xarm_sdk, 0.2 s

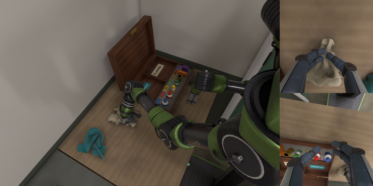R 284 -198 152, 12 0 -99, -24 97 -3, 30, tips 0 -24 146, 12 23 147, -12 23 147. L 546 19 19, 0 0 -100, 10 99 0, 3, tips 0 8 146, 12 -10 147, -12 -15 146. Base. Camera 190 446 983, 33 -52 -79, -87 -50 -3
right.set_servo_cartesian([284.5, -198.5, 151.9, -178.3, 6.9, -166.1])
right.set_gripper_position(204)
right.move_thumb(0.0, -24.1, 145.7)
right.move_index(11.5, 23.2, 146.7)
right.move_middle(-11.5, 23.3, 146.9)
left.set_servo_cartesian([545.5, 19.3, 19.3, -179.8, 0.2, 174.2])
left.set_gripper_position(19)
left.move_thumb(0.0, 7.5, 146.3)
left.move_index(11.5, -10.0, 146.9)
left.move_middle(-11.5, -14.6, 146.5)
base.move(0.0, 0.0, 0.0)

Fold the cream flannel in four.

right.set_servo_cartesian([284.7, -198.4, 151.8, -178.2, 7.0, -166.1])
right.move_thumb(0.0, -24.0, 145.7)
right.move_index(11.5, 23.1, 146.7)
right.move_middle(-11.5, 23.2, 146.9)
left.set_servo_cartesian([544.2, 20.0, 15.7, -179.9, 0.0, 174.2])
left.set_gripper_position(0)
left.move_thumb(0.0, -2.2, 142.0)
left.move_index(11.5, -3.4, 144.3)
left.move_middle(-11.5, -8.1, 144.8)
base.move(0.0, -0.1, 0.0)
